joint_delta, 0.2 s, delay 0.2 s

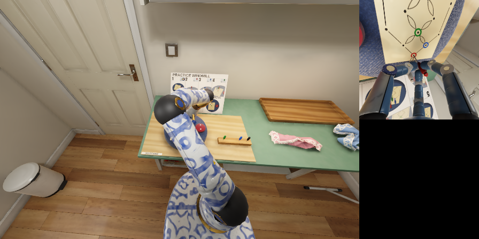R joints -47 53 -64 106 -94 -72 61, 565 122 909, 21 44 -87, 36 80 49, 10, tips 0 -12 144, 12 5 144, -12 6 145. Torso joints 520. Base. Head 0 50. Camera 17 151 1539, 64 0 -77, 0 -100 0

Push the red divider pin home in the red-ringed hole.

R499501502502503502498490t500501500i496499499m504499498 B500500500 E499500
